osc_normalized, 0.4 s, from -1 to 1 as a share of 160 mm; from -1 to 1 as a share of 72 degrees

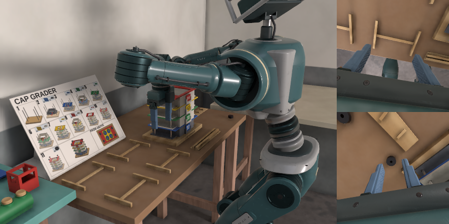R 496 -259 74, 0 0 -100, -84 54 0, 36. L 326 183 162, 0 0 -100, -1 -100 0, 84. Base. Camera -259 1159 584, 47 -82 -32, -87 -49 0

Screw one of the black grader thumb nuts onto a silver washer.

[0.055, 0.028, -0.149, 0.002, -0.001, 0.180, 0.35, 0.000, 0.000, 0.000, 0.000, 0.000, 0.000, -0.52, 0.000, 0.000, 0.000]
